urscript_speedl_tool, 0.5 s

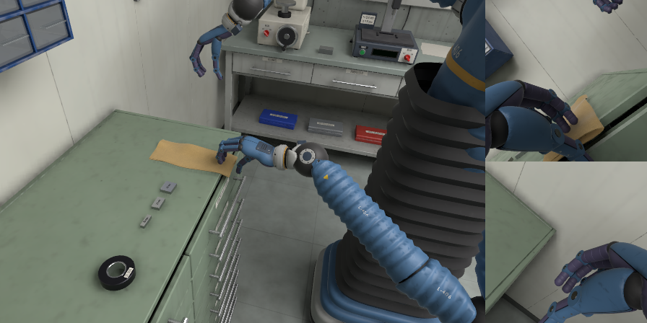R -78 444 1028, -3 99 -10, -97 0 26, 47, tips 14 10 144, 23 72 142, 6 72 142, -11 73 138. L 1 596 768, -58 76 31, 74 64 -19, 45, tips 15 -11 144, 23 -72 142, 6 -70 142, -11 -73 138. Camera 702, 3 61 79, 100 -5 0

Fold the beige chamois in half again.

speedl(in_tool([0.000, 0.000, 0.000, 0.00, 0.00, 0.00]), a=5) # right
rq_move(152) # right
set_thumb([0.000, 0.000, 0.000]) # right
set_index([0.000, 0.000, 0.000]) # right
set_middle([0.000, 0.000, 0.000]) # right
set_ring([0.000, 0.000, 0.000]) # right
speedl(in_tool([0.002, -0.054, -0.017, 0.00, 0.00, 0.00]), a=5) # left
rq_move(181) # left
set_thumb([0.000, -0.010, 0.000]) # left
set_index([0.000, 0.012, 0.000]) # left
set_middle([0.000, 0.007, 0.001]) # left
set_ring([0.000, 0.010, 0.000]) # left
